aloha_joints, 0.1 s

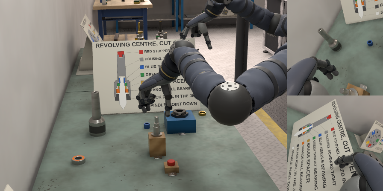R joints 78 45 -56 111 -122 97 -126, 558 -192 252, 0 0 -100, 100 0 0, 96, tips 15 -12 123, 24 105 124, 6 106 125, -10 40 66, -22 39 60. L joints 54 72 -51 126 59 -72 44, 487 283 145, 0 0 -100, -99 13 0, 63, tips 15 -8 125, 24 -85 125, 6 -86 126, -10 -41 66, -21 -39 60. Torso joints 689. Base. Camera -118 1423 609, 47 -83 -31, -87 -49 -3
[0.943, 1.251, -0.888, 2.194, 1.030, -1.260, 0.767, 0.65, 0.015, -0.008, 0.125, 0.024, -0.085, 0.125, 0.006, -0.086, 0.126, -0.010, -0.041, 0.066, -0.021, -0.039, 0.060, 1.357, 0.783, -0.977, 1.934, -2.133, 1.689, -2.206, 1.00, 0.015, -0.012, 0.123, 0.024, 0.105, 0.124, 0.006, 0.106, 0.125, -0.010, 0.040, 0.066, -0.022, 0.039, 0.060, 0.689, 0.000, 0.000, 0.000]

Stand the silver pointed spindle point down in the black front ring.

[0.874, 1.252, -0.918, 2.187, 0.954, -1.193, 0.788, 0.57, 0.015, -0.012, 0.125, 0.024, -0.080, 0.125, 0.006, -0.081, 0.126, -0.010, -0.041, 0.065, -0.021, -0.039, 0.060, 1.357, 0.783, -0.977, 1.935, -2.133, 1.689, -2.205, 1.00, 0.015, -0.012, 0.123, 0.024, 0.105, 0.124, 0.006, 0.106, 0.125, -0.010, 0.040, 0.066, -0.021, 0.038, 0.060, 0.689, 0.000, 0.000, 0.000]
